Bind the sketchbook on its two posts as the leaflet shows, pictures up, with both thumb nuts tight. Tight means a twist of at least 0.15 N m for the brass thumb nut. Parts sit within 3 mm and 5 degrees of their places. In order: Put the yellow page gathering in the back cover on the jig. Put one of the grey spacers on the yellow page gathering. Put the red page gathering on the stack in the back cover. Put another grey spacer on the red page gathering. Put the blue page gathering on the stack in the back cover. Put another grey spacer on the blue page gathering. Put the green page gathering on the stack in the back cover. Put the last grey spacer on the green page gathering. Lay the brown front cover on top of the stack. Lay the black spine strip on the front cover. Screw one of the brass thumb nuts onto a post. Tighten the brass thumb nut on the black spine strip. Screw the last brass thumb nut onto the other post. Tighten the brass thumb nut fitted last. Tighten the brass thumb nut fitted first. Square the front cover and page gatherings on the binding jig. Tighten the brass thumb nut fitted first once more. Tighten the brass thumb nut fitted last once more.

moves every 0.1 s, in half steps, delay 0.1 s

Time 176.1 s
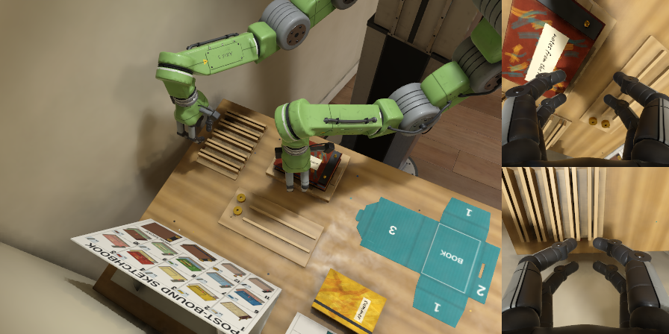C562 R440726394500600500451500413020t519482646i518518647m482518646r482482646e503677438 L505734361501600499507499400058t518542647i518468647m482466647r482534647e575697383

L463502479501462502500t500488500i500505500m500506500r500494500
L462504477501464502500t500488500m500504500r500496500
L463506479498464501500t500499499i500504499m500504499r500496499
L462508481498462501500t500495498i500511497m500511497r500489497
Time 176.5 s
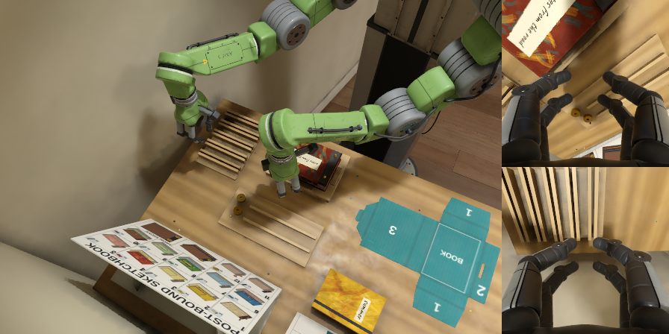C562 R440726394500600500451500413020t519482646i518518647m482518646r482482646e503677438 L496735357501600500533500406038t518529647i518474647m482475647r482526647e567696380

L462508481499462503500t500498500i500501500m500501500r500499500
L463506479501462502500t500492499i500507498m500507498r500493498
L463506479501462502500t500501501i500495501m500495501r500505501
L463504479499462503500t500499501m500495501r500505501
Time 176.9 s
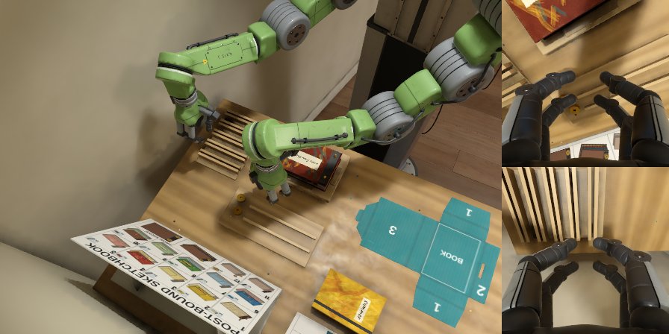C562 R440726394500600500451500413020t519482646i518518647m482518646r482482646e503677438 L488737353501600500558499418028t518525646i518481645m482481645r482519645e559695377

L464506480499462503500
L464506480499462503500
L464506480501462502500
L464506480501464502500
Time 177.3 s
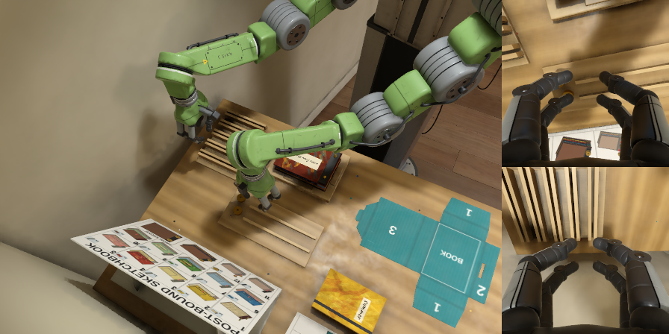C562 R440726394500600500451500413020t519482646i518518647m482518646r482482646e503677438 L480739348501600500577499437033t518525647i518476646m482475646r482525647e552691374

L464508482499466503500
L466512481498468501500
L467518483498472501500
L470522484501476502500
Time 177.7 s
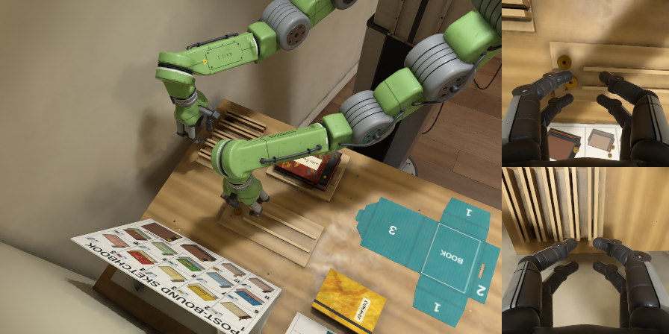C562 R440726394500600500451500413020t519482646i518518647m482518646r482482646e503677438 L472741345502600500590499457033t518525647i518475646m482475647r482525647e545685371

L472524486501478502500
L473522483499480503500
L479516487499484503500
L486510493499490503500
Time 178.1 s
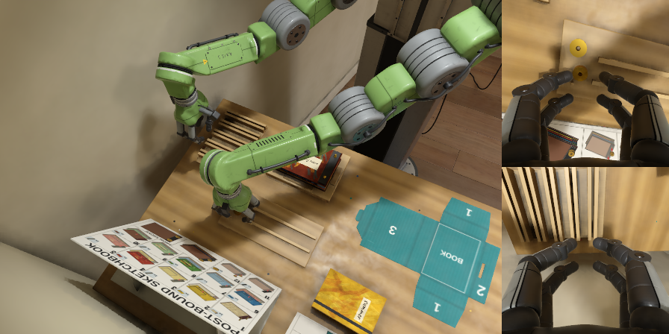C562 R440726394500600500451500413020t519482646i518518647m482518646r482482646e503677438 L465746341502600500596499471033t518525647i518475646m482475647r482525647e538677368

L495504498
L500500500
hold
hold
hold
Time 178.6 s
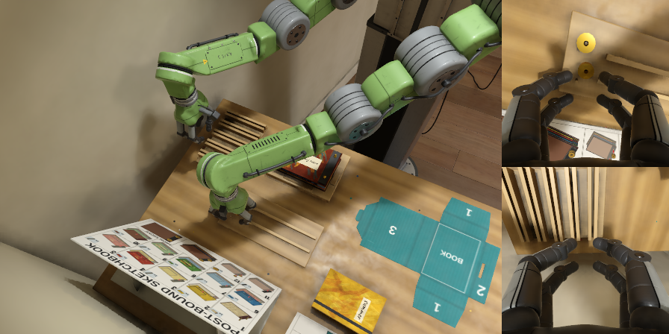C562 R440726394500600500451500413020t519482646i518518647m482518646r482482646e503677438 L464748341501600500597499474033t518525647i518475646m482475647r482525647e536674367

L504498500
L504504500
L504514500
L504520500
L504522500
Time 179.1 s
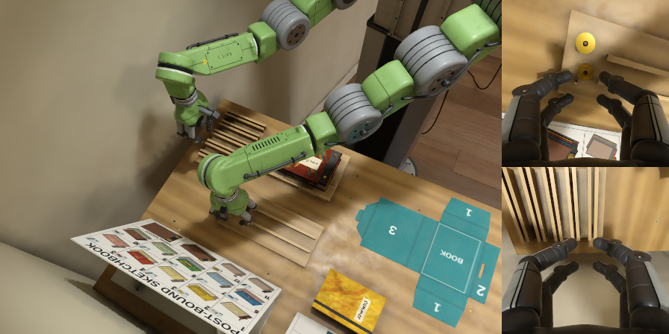C562 R440726394500600500451500413020t519482646i518518647m482518646r482482646e503677438 L464750341501600500597499474033t518525647i518475646m482475647r482525647e536673367

L504516500
L504508500
hold
hold
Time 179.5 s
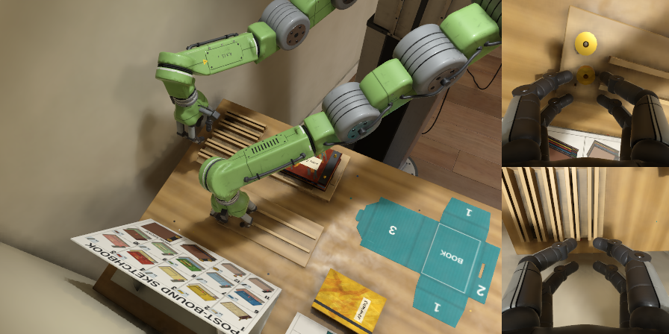C562 R440726394500600500451500413020t519482646i518518647m482518646r482482646e503677438 L464753340501600500597499474033t518525647i518475646m482475647r482525647e535672366

hold
hold
hold
L504496500
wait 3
Lt500495500i500504501m500505500r500495500
hold
Lt500495500i500505500m500505500r500495500
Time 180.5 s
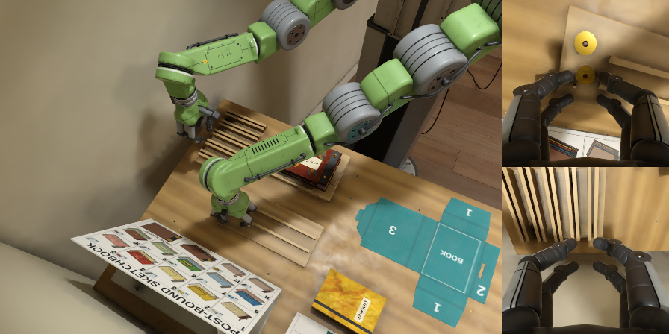C562 R440726394500600500451500413020t519482646i518518647m482518646r482482646e503677438 L464753340501600500597499474029t518522647i518477647m482477647r482523647e535672366

Lt500495500i500506500m500505500r500495500
Lt500495500i500506500m500505500r500495500
Lt500499500i500501500m500505500r500495500
Lt500500499i500500499m500505500r500495500
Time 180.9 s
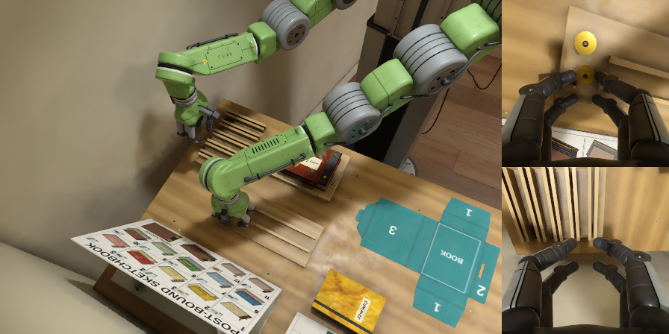C562 R440726394500600500451500413020t519482646i518518647m482518646r482482646e503677438 L464753340501600500597499474022t518518647i518481648m482483647r482517647e535672366

Lm500505500r500495500
Lm500505500r500495500
Lm500505500r500495500
Lm500505500r500495500
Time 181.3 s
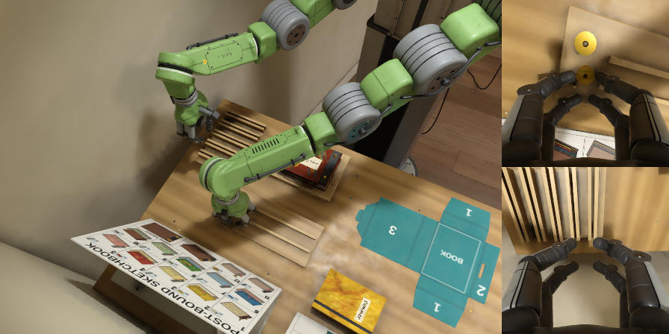C562 R440726394500600500451500413020t519482646i518518647m482518646r482482646e503677438 L464753340501600500597499474023t518519647i518480647m482489647r482511647e535672366

L506496500m500505500r500495500
L506494500i500502499m500501499r500499499
L506490500t500493498i500511497m500509496r500491496
L505484502t500487495i500519493m500516491r500483491
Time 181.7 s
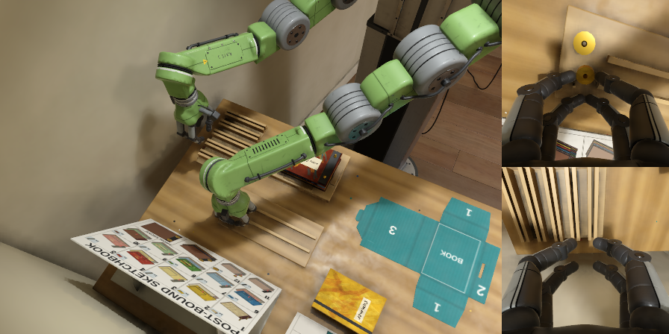C562 R440726394500600500451500413020t519482646i518518647m482518646r482482646e503677438 L464752340501600500597499474023t518519647i518480646m482493646r482507646e535673366

L503484503500498500500t500483493i500523490m500521488r500479488
L503484503m500520489
L503482503i500522491m500520489
L503482503
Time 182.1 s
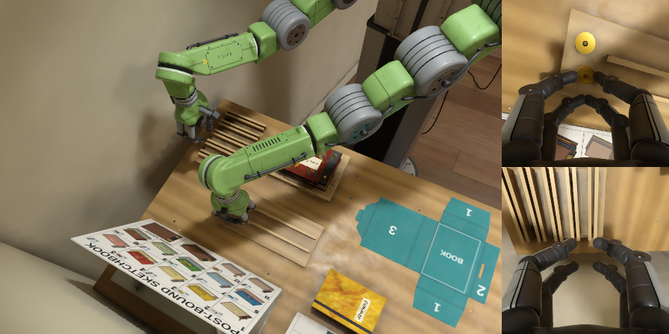C562 R440726394500600500451500413020t519482646i518518647m482518646r482482646e503677438 L464749340501600500597499475019t518517646i518482646m482495645r482505645e536674367

L503484501
L504490500
L506492500
hold
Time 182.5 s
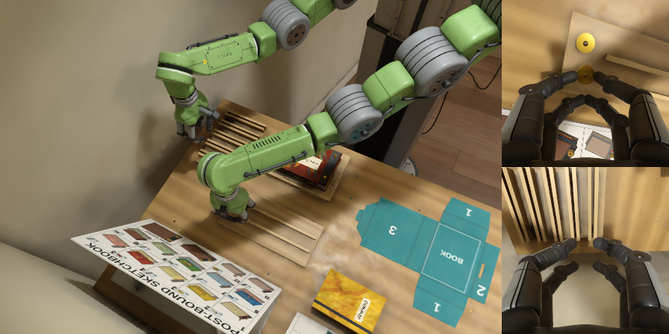C562 R440726394500600500451500413020t519482646i518518647m482518646r482482646e503677438 L464747341501600500597499475019t518517646i518482646m482495645r482505645e536674367

hold
hold
L510492504500496500500
L520486507500490500500
L536474513500480500500
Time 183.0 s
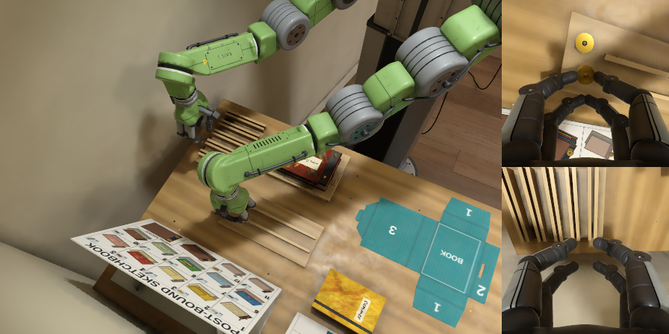C562 R440726394500600500451500413020t519482646i518518647m482518646r482482646e503677438 L465746341501600500597499476019t518517646i518483646m482495645r482505645e537675367

L549464514500470500500
L554464516500466500500
L556470516502464499500
L556478516502462499500
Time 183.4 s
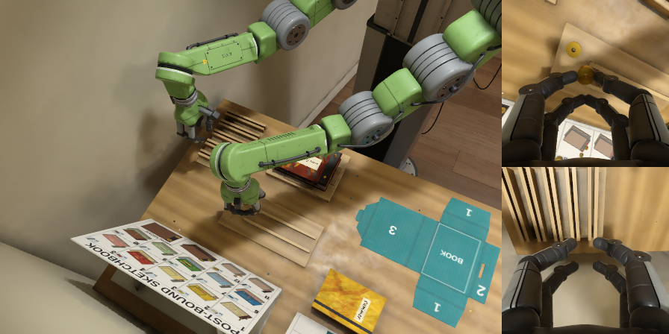C562 R440726394500600500451500413020t519482646i518518647m482518646r482482646e503677438 L473740343500600500600500494018t518517646i518483646m482495645r482505645e545686370

L554484515501462497500
L554488515501462497500
L556488516501464497500
L556486516499464498500
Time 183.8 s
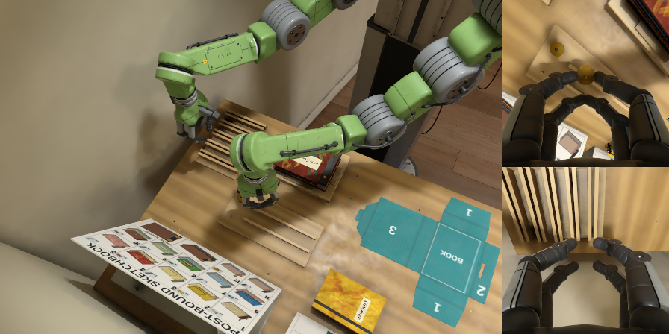C562 R440726394500600500451500413020t519482646i518518647m482518646r482482646e503677438 L483737347500600500598500520018t519517646i518483646m482495645r482505645e554693373

L556486516499462498500
L554486516500462500500
L556488516502462499500
L559494517501462497500
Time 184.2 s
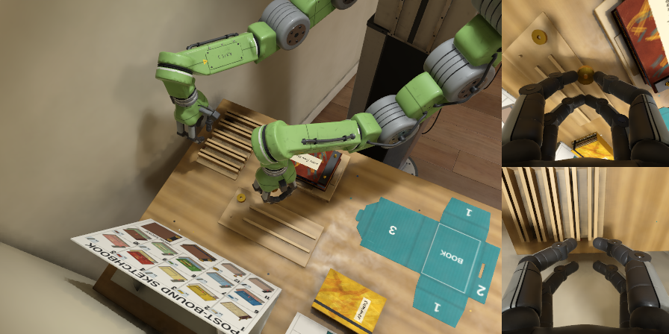C562 R440726394500600500451500413020t519482646i518518647m482518646r482482646e503677438 L494734350499600500590501544018t519517646i518483646m482495645r482505645e563698376

L563500515501464497500
L563504517501464497500
L562502518502462499500
L560500519500462500500
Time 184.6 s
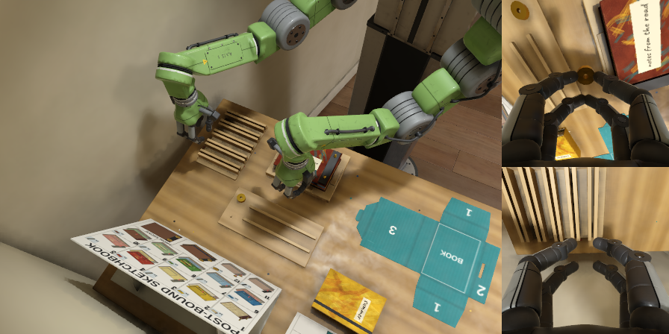C562 R440726394500600500451500413020t519482646i518518647m482518646r482482646e503677438 L506734353500600501575500566018t519517646i518483646m482495645r482505645e573699379

L560498519499464498500
L558498519499464498500
L558500519501464497500
L553504517502468499500
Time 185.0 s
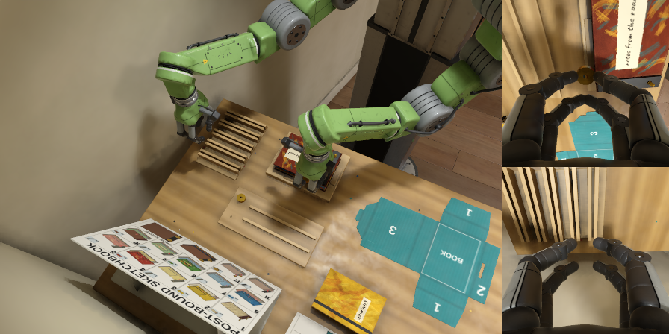C562 R440726394500600500451500413020t519482646i518518647m482518646r482482646e503677438 L518733357499600500555500583018t519517646i518483646m482495645r482505645e585699384

L547508515502476499500
L540512514500484500500
L532512510499490498500
L523510508
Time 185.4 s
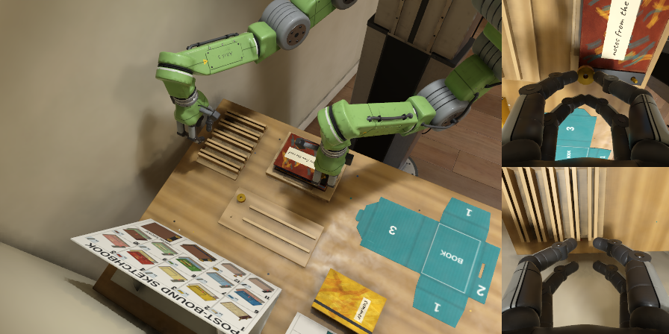C562 R440726394500600500451500413020t519482646i518518647m482518646r482482646e503677438 L527735360499600501539500592018t519517646i518483646m482495645r482505645e594700387

L515506505
L508504503
L503500501500498500500
hold
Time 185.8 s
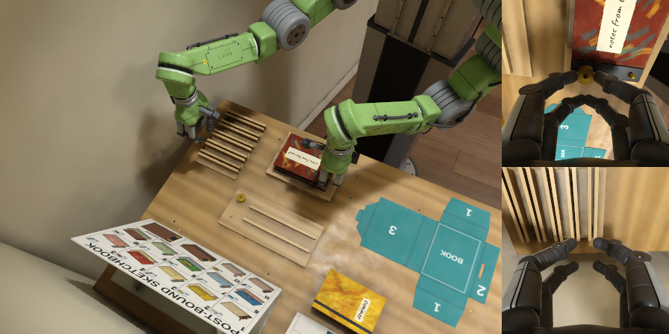C562 R440726394500600500451500413020t519482646i518518647m482518646r482482646e503677438 L530736361500600501538500593018t519517646i518483646m482495645r482505645e597701389

hold
Le505492502
hold
L503500501
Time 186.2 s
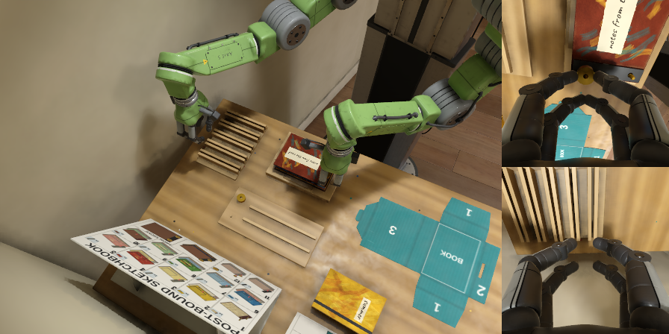C562 R440726394500600500451500413020t519482646i518518647m482518646r482482646e503677438 L530736361500600500537500593018t519517646i518483646m482495645r482505645e597701389

L500504500
L498506501
L497506503
hold
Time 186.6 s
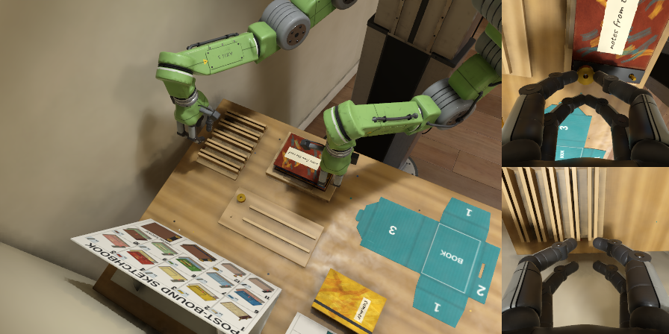C562 R440726394500600500451500413020t519482646i518518647m482518646r482482646e503677438 L530737361500600501537499593018t519517646i518483646m482495645r482505645e597701389

hold
hold
hold
hold
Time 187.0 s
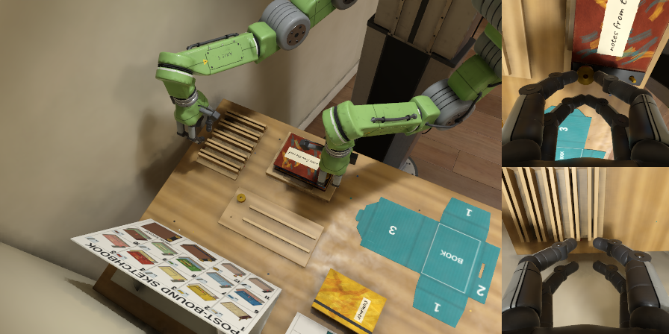C562 R440726394500600500451500413020t519482646i518518647m482518646r482482646e503677438 L530738361500600500537499593018t519517646i518483646m482495645r482505645e597702389

L501500502
hold
hold
hold
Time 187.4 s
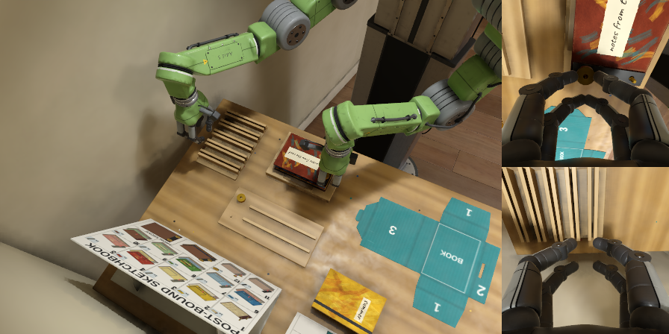C562 R440726394500600500451500413020t519482646i518518647m482518646r482482646e503677438 L530738361500600500537499593018t519517646i518483646m482495645r482505645e597702389

hold
L503500501
L501502502
L501502502
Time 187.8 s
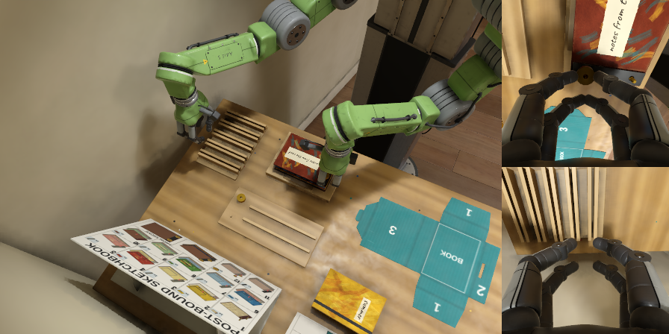C562 R440726394500600500451500413020t519482646i518518647m482518646r482482646e503677438 L530738361500600501537500593018t519517646i518483646m482495645r482505645e597702389

L501502502
hold
hold
hold
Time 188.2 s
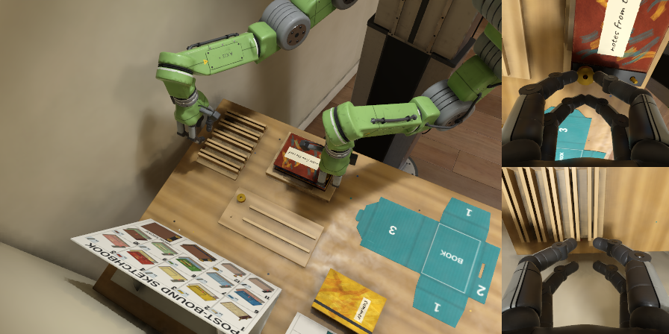C562 R440726394500600500451500413020t519482646i518518647m482518646r482482646e503677438 L530738361500600501537500593018t518517646i518483646m482495645r482505645e597702389

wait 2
L500500500
L500500500500504500500
L499500498500518500500
L498500496500532500500
L496500495500540500500
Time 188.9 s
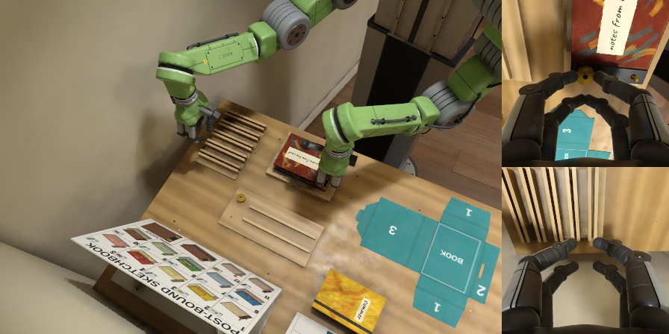C562 R440726394500600500451500413020t519482646i518518647m482518646r482482646e503677438 L529739361500600501544499590018t518517646i518483646m482495645r482505645e597702389

L494500496500542500500
L496500495500542500500
L496500495500542500500t500484493i500520492
L494500496500542500500
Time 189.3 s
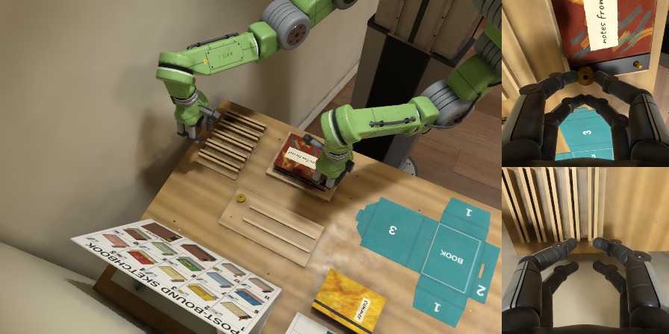C562 R440726394500600500451500413020t519482646i518518647m482518646r482482646e503677438 L529739360500600501568499574018t518517646i518483646m482495645r482505645e596701388

L494500496500542500500
L494498496498544501500
L492498497498544501500
L493500499500542500500
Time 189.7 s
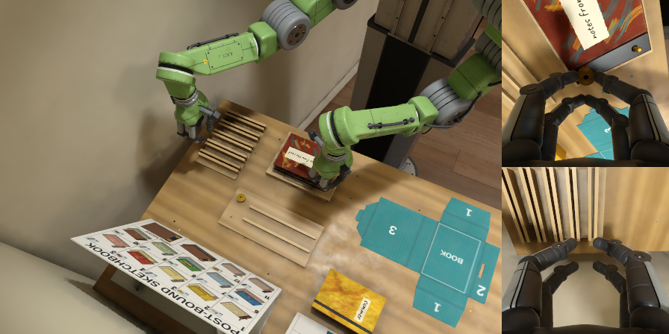C562 R440726394500600500451500413020t519482646i518518647m482518646r482482646e503677438 L528739359501600500587499550018t518517646i518483646m482495645r482505645e595700388

L495500498501542502500
L496500500501542502500
L496500500500542500500
L494500500498542501500
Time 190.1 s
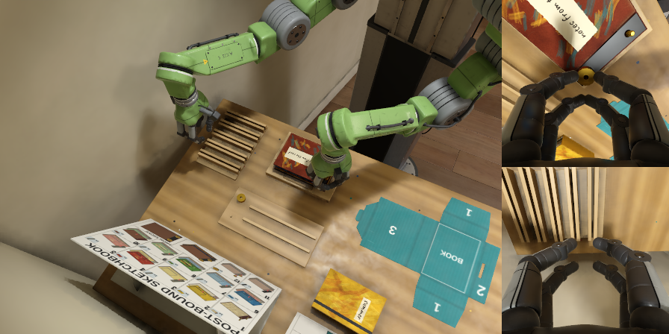C562 R440726394500600500451500413020t519482646i518518647m482518646r482482646e503677438 L526739359500600501597500523018t519517646i518484646m482495645r482505645e594699387

L496500500498542501500
L496498500500542500500
L494500500500542500500
L494500500500540500500
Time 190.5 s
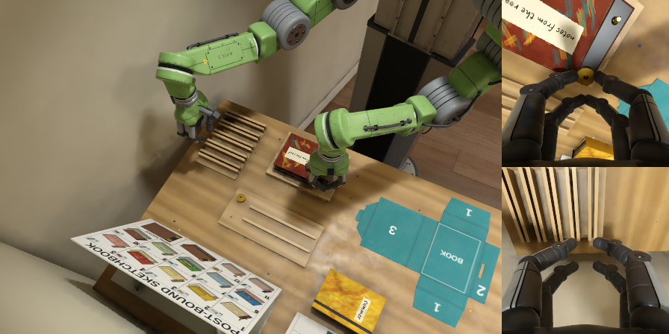C562 R440726394500600500451500413020t519482646i518518647m482518646r482482646e503677438 L525739358501600501600499493018t519517646i518483646m482495645r482505645e593697387

L496500502500540500500
L496498502498542501500
L496498502498542501500
L495500504500542500500
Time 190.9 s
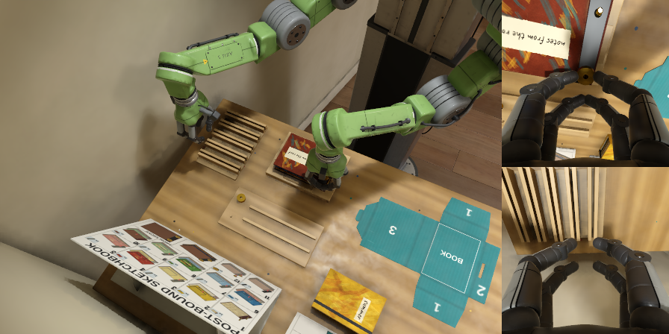C562 R440726394500600500451500413020t519482646i518518647m482518646r482482646e503677438 L524739359501600500593499464018t519517646i518483646m482495645r482505645e593696387

L495500504500542500500
L496500506500542500500
L496500506500542500500
L496500506500542500500
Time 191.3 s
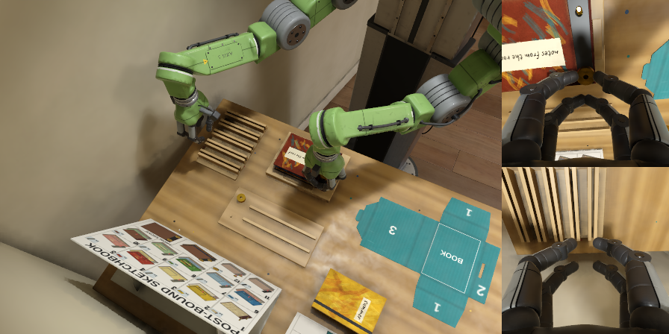C562 R440726394500600500451500413020t519482646i518518647m482518646r482482646e503677438 L523739359501600500579499438018t519517646i518483646m482495645r482505645e592695387

L498500505500540500500
L498500505501540502500
L499500507501540502500
L497500508500542500500
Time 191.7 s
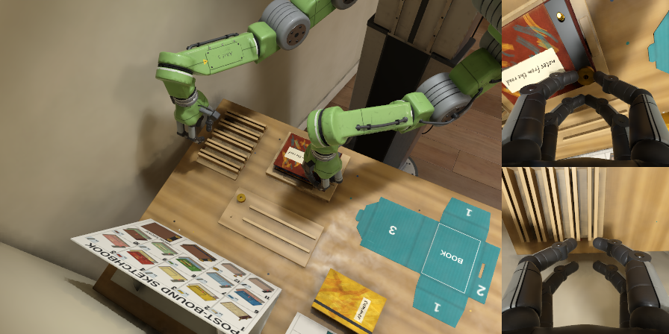C562 R440726394500600500451500413020t519482646i518518647m482518646r482482646e503677438 L522739360500600500557500418018t519517646i518483646m482495645r482505645e592694387

L497500508500542500500
L499500507500542500500
L500500506498540501500
L500500506498540501500
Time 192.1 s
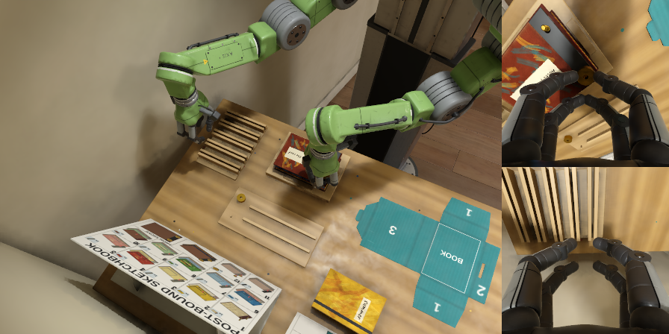C562 R440726394500600500451500413020t519482646i518518647m482518646r482482646e503677438 L521739361501600500531500405018t519517646i518483646m482495645r482505645e592693387

L500500506500542500500
L500498506500542500500
L500498506500542500500
L500498506501542502500
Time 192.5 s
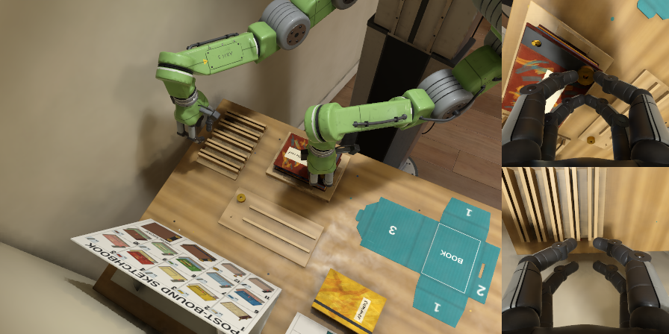C562 R440726394500600500451500413020t519482646i518518647m482518646r482482646e503677438 L521739363501600499502499400018t519517646i518483646m482495645r482505645e592692387

L500498506501542502500
L501500508500542500500
L501500508500540500500
L503500507500540500500
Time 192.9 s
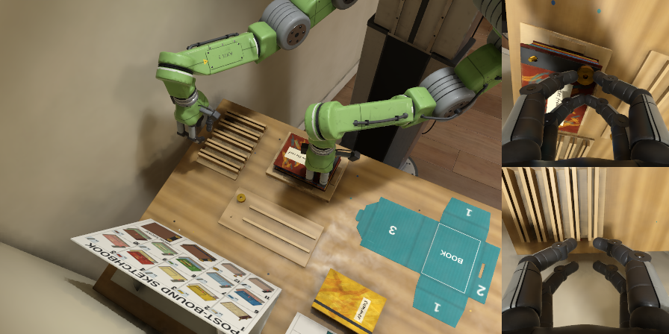C562 R440726394500600500451500413020t519482646i518518647m482518646r482482646e503677438 L521739364500600499472500404017t519516646i518483646m482495645r482505645e593691388

L502500506500538500500
L502500504498526501500
Li501521491
hold
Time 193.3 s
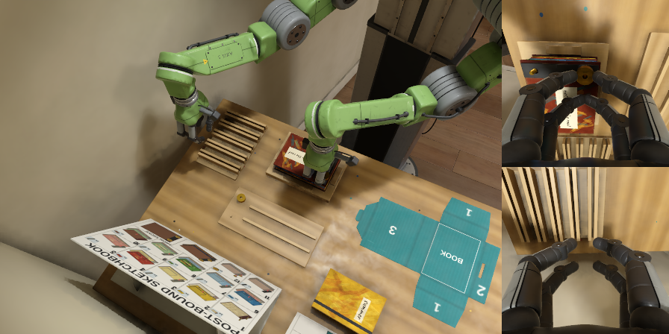C562 R440726394500600500451500413020t519482646i518518647m482518646r482482646e503677438 L521739365500600499452499412017t519516645i518482646m482495645r482505645e593690388

hold
L503500503500516500500
L505500507500536500500i501522491
L508500510500558500500
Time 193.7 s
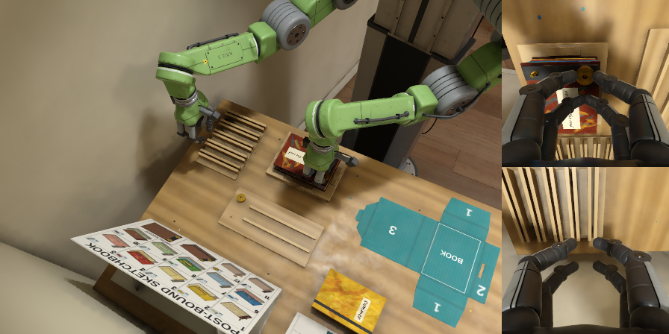C562 R440726394500600500451500413020t519482646i518518647m482518646r482482646e503677438 L522739365500600499445499416017t519516646i518482646m482495645r482505645e594689388

L511498511500574500500i501522491
L513498510500582500500i501522491
L515500509500584500500i501521491
L514500507500584500500i501522491
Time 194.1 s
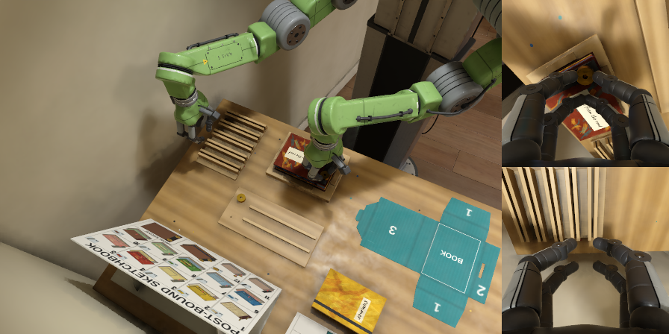C562 R440726394500600500451500413020t519482646i518518647m482518646r482482646e503677438 L523739367500600499411499454017t519516646i518483646m482495645r482505645e596687389

L513500505500584500500i501522491
L514500503500584500500i501522491
L514500498501586502500i501522491e512500504
L514500496500586500500i501522491
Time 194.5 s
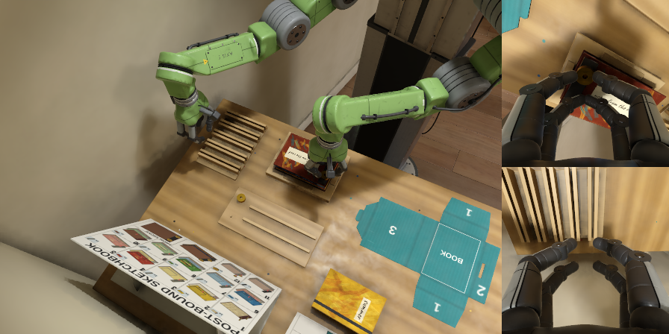C562 R440726394500600500451500413020t519482646i518518647m482518646r482482646e503677438 L526739367499600499401499512017t519516645i518482646m482495645r482505645e599685390

L513502495500584500500t500486494i502522490e507504501
L512502493500584500500i502522490
L511500491500584500500i502522490
L511500489500586500500i502522491
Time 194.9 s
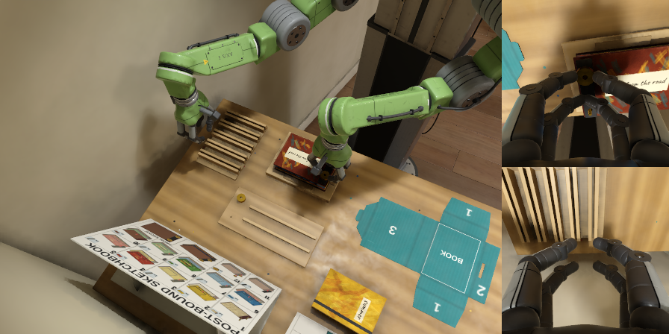C562 R440726394500600500451500413020t519482646i518518647m482518646r482482646e503678438 L528739366499600500425499566017t519516645i518483646m482495645r482505645e601685391

L508502488500586500500i502522491
L507502486500586500500i502522491
L504502488500582500500i502521491
L502500490500568500500i502521491
